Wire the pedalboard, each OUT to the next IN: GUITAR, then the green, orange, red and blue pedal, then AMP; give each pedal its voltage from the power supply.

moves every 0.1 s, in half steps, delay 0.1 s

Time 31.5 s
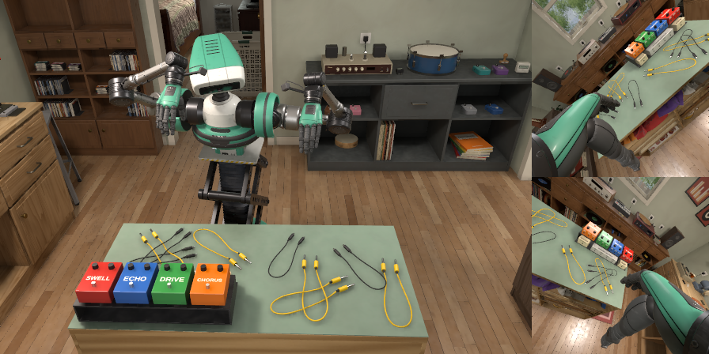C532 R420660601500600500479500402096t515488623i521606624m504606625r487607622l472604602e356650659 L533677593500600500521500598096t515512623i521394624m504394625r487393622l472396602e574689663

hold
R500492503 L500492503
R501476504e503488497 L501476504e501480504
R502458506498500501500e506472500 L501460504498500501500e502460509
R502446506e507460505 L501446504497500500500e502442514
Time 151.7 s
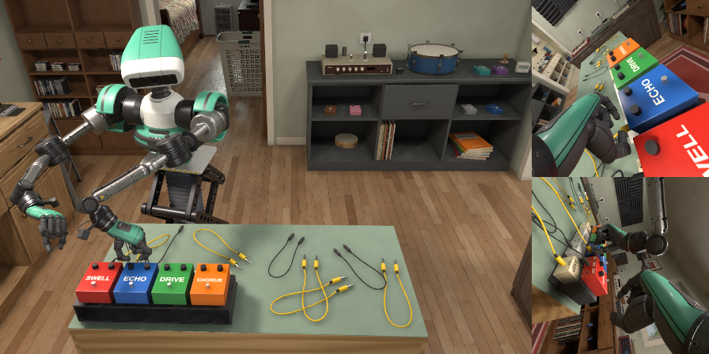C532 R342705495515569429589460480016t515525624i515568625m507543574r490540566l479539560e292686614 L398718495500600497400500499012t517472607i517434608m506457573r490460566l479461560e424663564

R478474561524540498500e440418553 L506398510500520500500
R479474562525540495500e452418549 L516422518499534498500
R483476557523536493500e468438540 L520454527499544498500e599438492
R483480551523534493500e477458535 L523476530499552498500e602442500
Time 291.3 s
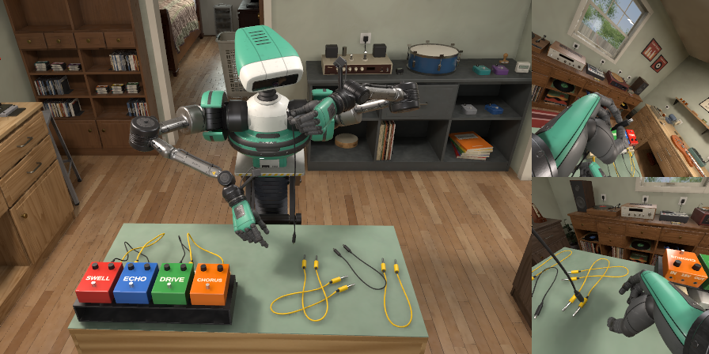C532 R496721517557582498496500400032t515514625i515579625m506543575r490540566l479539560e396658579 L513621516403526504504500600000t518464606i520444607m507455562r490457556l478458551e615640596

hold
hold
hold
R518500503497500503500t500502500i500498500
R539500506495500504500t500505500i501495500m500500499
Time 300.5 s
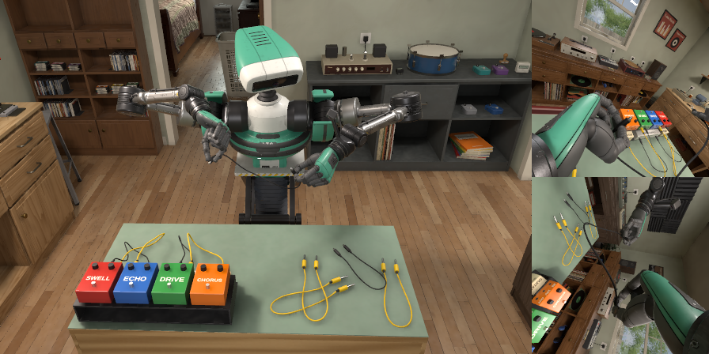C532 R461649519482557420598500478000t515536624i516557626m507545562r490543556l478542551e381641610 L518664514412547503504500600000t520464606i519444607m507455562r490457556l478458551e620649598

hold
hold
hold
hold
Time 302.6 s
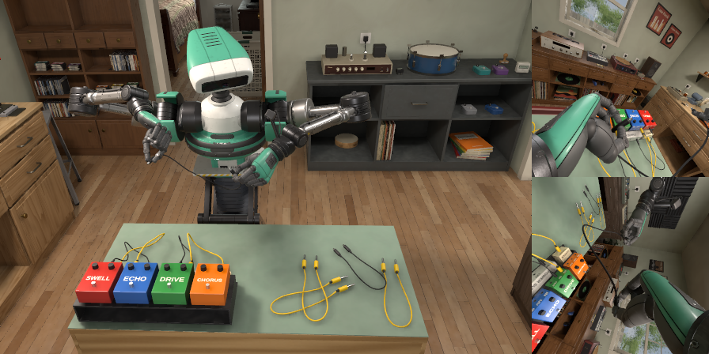C532 R412649521482558420598500478000t515536624i516557626m507545562r490543556l478542551e333641612 L469664516412547504504500600000t518464606i519444608m507455562r490457556l478458551e572648600

B501471500
B500482500
B500492500
hold
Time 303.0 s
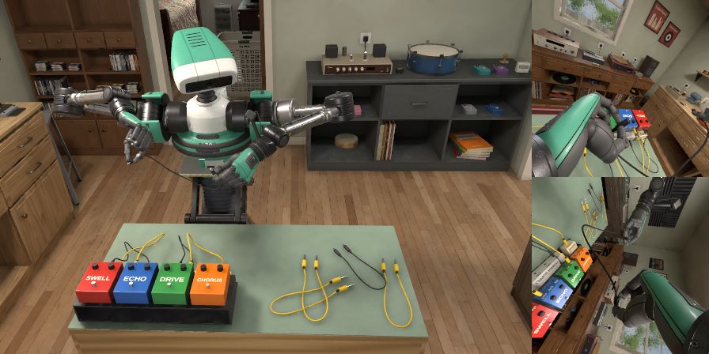C532 R403649521482558420598499478000t515536624i516557626m507545562r490543556l478542551e325641612 L460664516412547504504500600000t518464606i519444608m507455562r490457556l478458551e563648600

hold
hold
hold
hold
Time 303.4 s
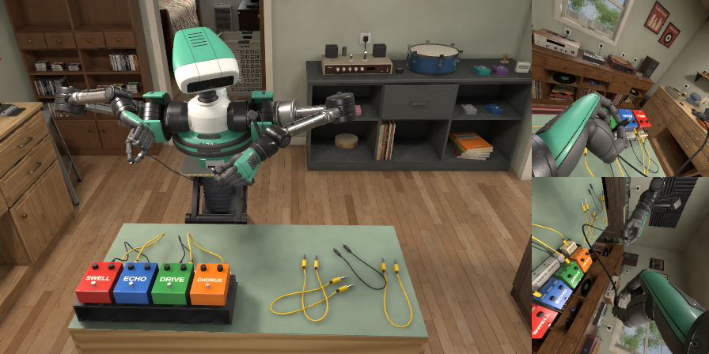C532 R404649521482558420598500478000t515536624i516557626m507545562r490543556l478542551e325641612 L461664516412547504504500600000t518464606i519444608m507455562r490457556l478458551e563648600

hold
hold
L503500500
hold
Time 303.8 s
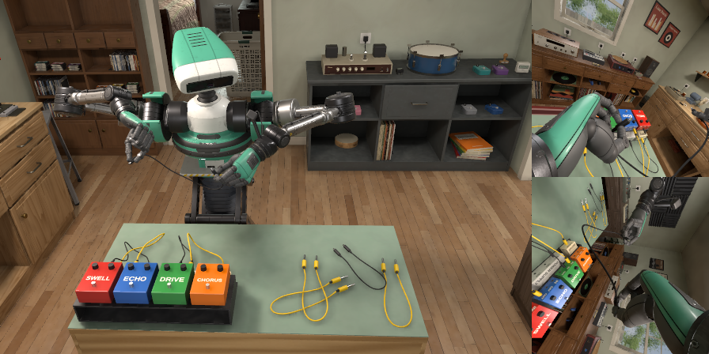C532 R404649521482557420598500478000t515536624i516557626m507545562r490543556l478542551e325641612 L461664516412547504504500600000t518464606i519444608m507455562r490457556l478458551e563648600

hold
hold
hold
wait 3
R502516499500498500500 L496506501502492493500
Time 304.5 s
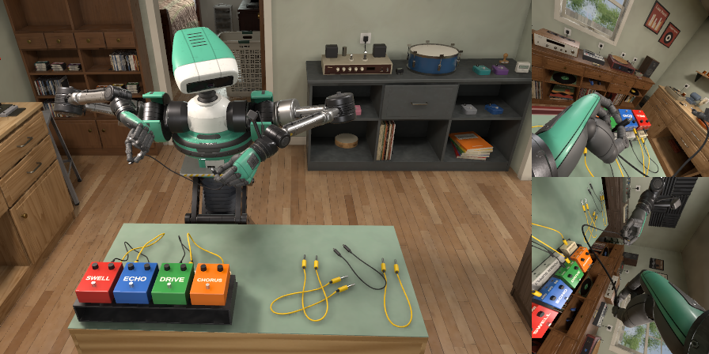C532 R404649521482558420598500478000t515536624i516557626m507545562r490543556l478542551e325641612 L461664516412547504504500600000t518464606i519444608m507455562r490457556l478458551e563649600

R503534497 L491514502504484486500e493482498
R503556497500496500500 L490518503505476478500e489484491
R506568498502494499500t502509498i502489496r500501500 L488522502508470472500
R510578497502492499500t501505499i501492498m500500501 L487524500512464471500
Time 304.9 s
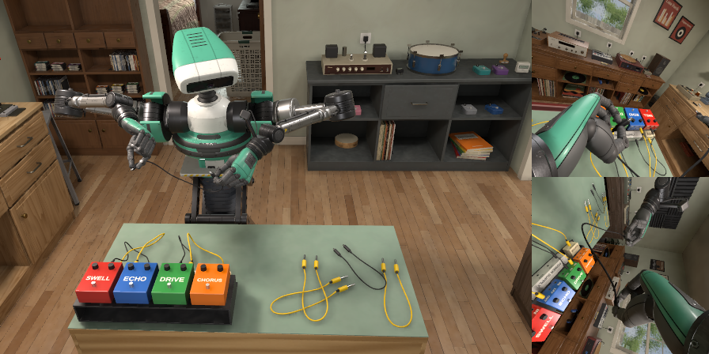C532 R405658521484558420598500480000t515536624i516557626m507545562r490543556l478542551e323645612 L460668516418557494491497600000t518464606i519444608m507455562r490457556l478458551e561644598

R512584495500492500500r500500501l501499501 L484530500515460469500
R512586495500494500500m500500502 L484532500520460468500
R510588497503492500500t501507498i501493497r500499502l501499501e499520490 L484532500521460469500
R512588498503492500500e498518491 L484534500524458472500
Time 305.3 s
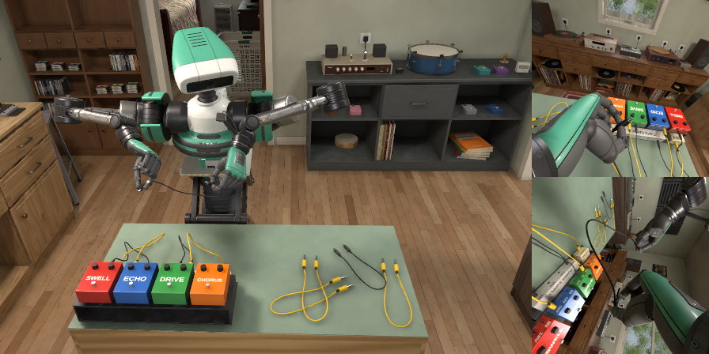C532 R407673520487558420599500484001t515535625i516556626m507545564r490543557l478541551e322649611 L458674516434573483466491594000t518464606i519444608m507455562r490457556l478458551e553634593

R512584498500492500500e501518489 L484536500528458474500
R512586498502492499500 L484536500529460475500
R510586497502492499500 L486536499532462478500e408468460
R512586495502492499500 L486534496531460481500
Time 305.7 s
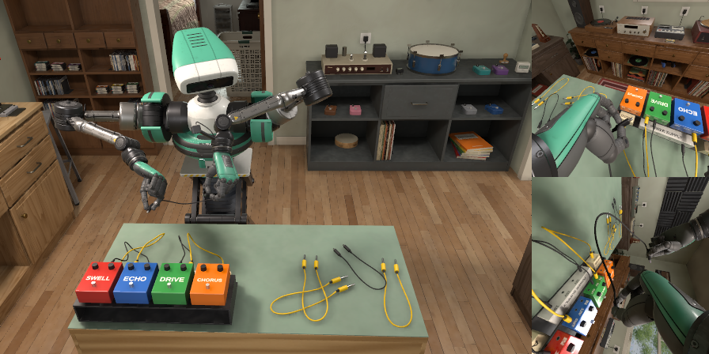C532 R410692519492559420600500490001t515535625i516556625m507545565r490542558l479541552e323653608 L456682516455587481438484576000t518464606i519444608m507455562r490457556l478458551e536624584

R513588497500492500500i501492498l500500501 L486536496534460484500
R513592494500494500500t501509497i501491497r500501499l500501500 L486538496535462489500
R513596491500494500500t501510497i502489496m500500499 L487542490535462491500
R509604482503494500500t501511497r500501498l500501499 L489550481529468494500
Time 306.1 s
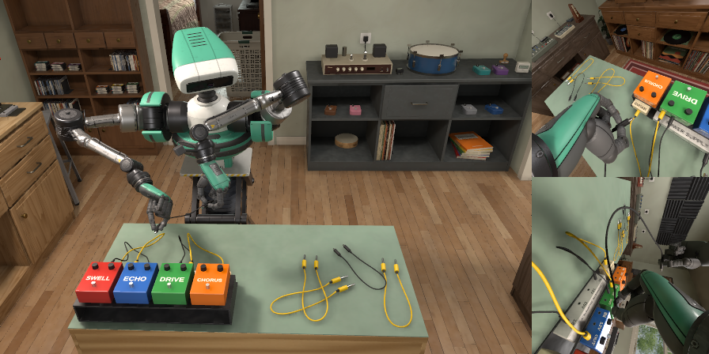C532 R413714518497560420600500496000t516535624i516556626m507545565r490543558l478541552e324663601 L453691515470595495415475546000t518464606i519444608m507455562r490457556l478458551e514624573

R505608475502494499500t501513496i502488495 L491558474520478496500
R501596467t501514495i502487495m500500499 L495556473512488498500e464532473
R500576466t502515495i503486495 L498546473
R497544466 L499532480
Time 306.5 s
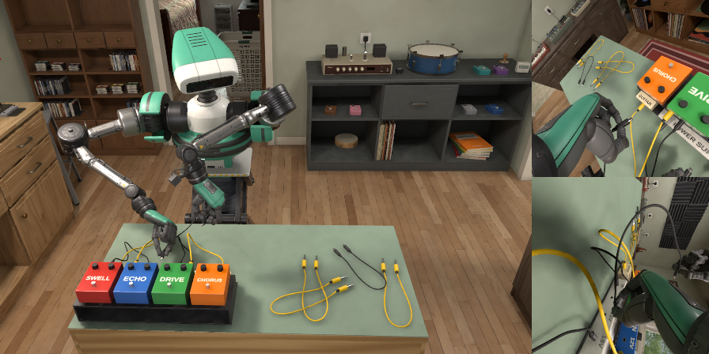C532 R414733513499561421600500499000t515535624i516556625m507545564r490543556l478542551e327672596 L451702511473596504409473530000t518464606i519444608m507455562r490457556l478458551e507630568

R498522470 L500524487e498522488
R499504480t501512496i500487495 L502512493e504516492
Rt501507498i499492497
Rt501506499i500493498 L500498500
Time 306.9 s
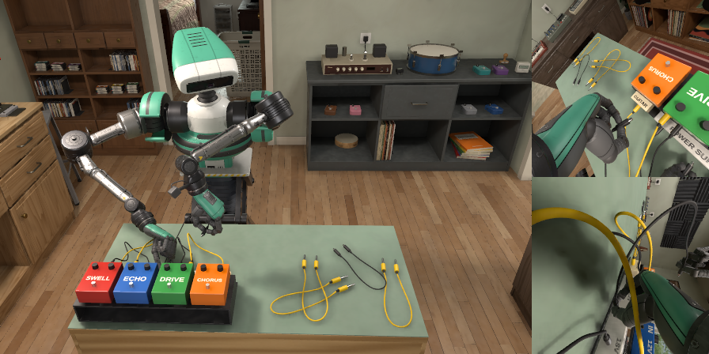C532 R414740507500561420600499499000t515536624i516556625m507545563r490543556l478542551e330676592 L451707507472596504409473530000t518464606i519444608m507455562r490457556l478458551e506634565

Rt501506498m500500501r500500501l501499501
Rt501507498r500499501
Rm500499502
hold
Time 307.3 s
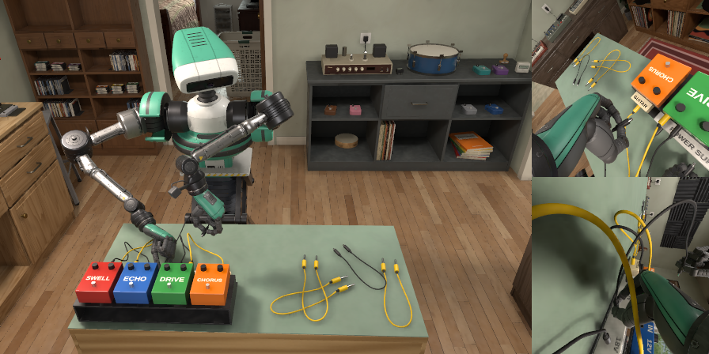C532 R414740507500560420600499499001t515535624i516556626m507545564r490543557l479541552e330676593 L451707507472596504409473530000t518464606i519444608m507455562r490457556l478458551e506634565

R500500497498500501500t501509498i501491497
R498500494494502502500t501509497m500501499r500501499l500501499
R498500491493502501500
R498502491496502501500m500501498
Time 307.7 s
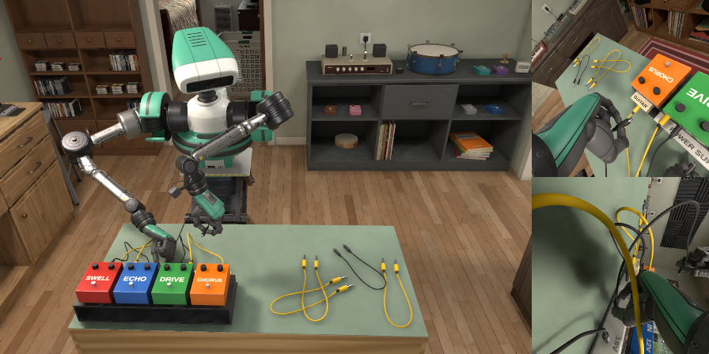C532 R414740506498559419600500498000t515535624i516556626m507545564r490543557l478542552e330677593 L451707507472596504409473530000t518464606i519444608m507455562r490457556l478458551e506634565

R498500491i502490496
R499498490 Lt499493497
R499498493
hold
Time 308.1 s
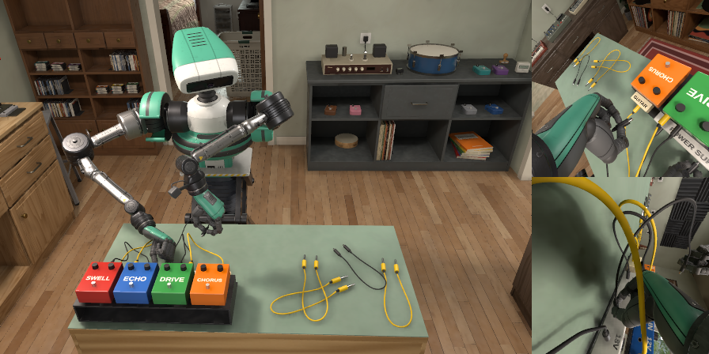C532 R413740504498557418600501498001t516535624i516556625m507545563r490543557l478542551e331678592 L451707507472596504409473530000t518464606i519444608m507455562r490457556l478458551e506634565

Rt501511497r500500499
Rt501510497i501491497
hold
Rt501511497i502489496
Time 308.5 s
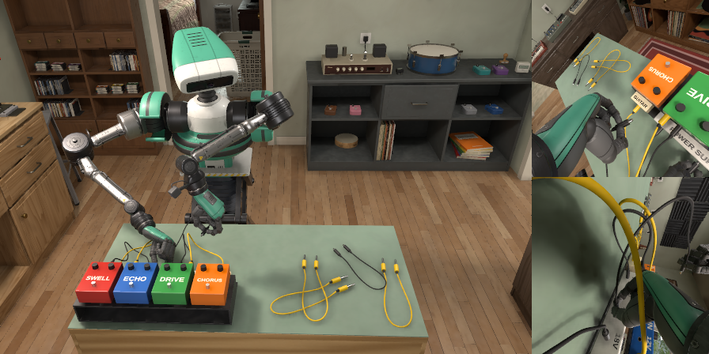C532 R413740504498557418600501498000t516535624i516556625m507545563r490543556l478542551e331678592 L451707507472596504409473530000t517464606i519444608m507455562r490457556l478458551e506634565

Rt501513496i502487495
Rt501515495i502485494
Rt501513496i502487495
Rt501515495i503485494
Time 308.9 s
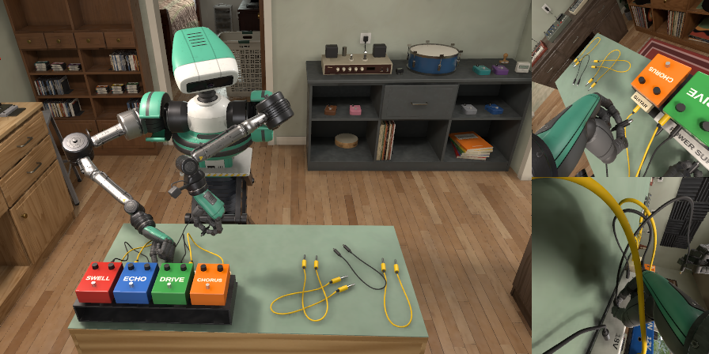C532 R413740504498557418600501498000t516536624i516556625m507545563r490543556l478542551e331678592 L451707507472596504409473530000t517464606i519444608m507455562r490457556l478458551e506634565

R500500497t501517494i503483493
hold
Rt501516495i502484494
Rt502519493i504481492
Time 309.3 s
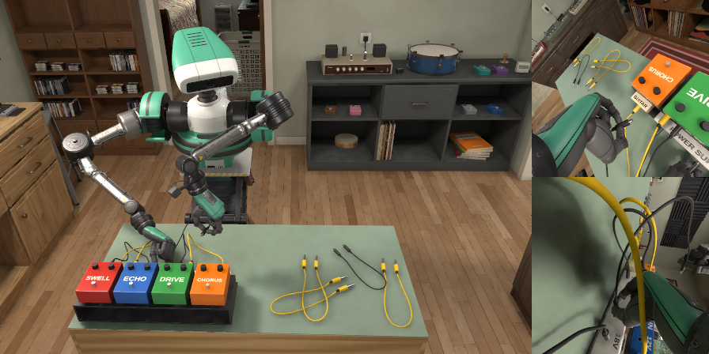C532 R413740503498557418600501498000t516536624i516556625m507545563r490543556l478542551e331678592 L451707507472596504409473530000t517464606i519444608m507455562r490457556l478458551e506634565

R499498493t502522491i504478490
R498498486500500497500t501519493i502480491 Lt502494497
R498498486501500492500t502520492i499478490
R497498484500500484500t503521492
